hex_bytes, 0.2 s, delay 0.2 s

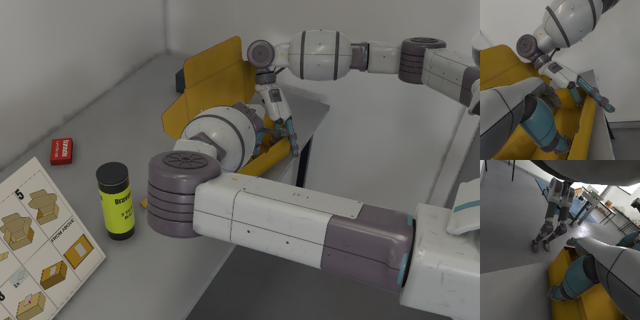R 149 960 1247, -1 100 4, 31 4 -95, 72, tips 26 27 157, 36 173 125, 6 67 156. L 82 907 1155, 10 96 26, -3 26 -96, 74, tips 21 -11 153, 30 -105 154, 6 -105 154. Base. Camera 1810, 3 65 76, 100 -4 0

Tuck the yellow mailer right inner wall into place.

8008008008008008006E97FB81A8018008008008007E7800800800800800800800613800800800800800800800800800800800800
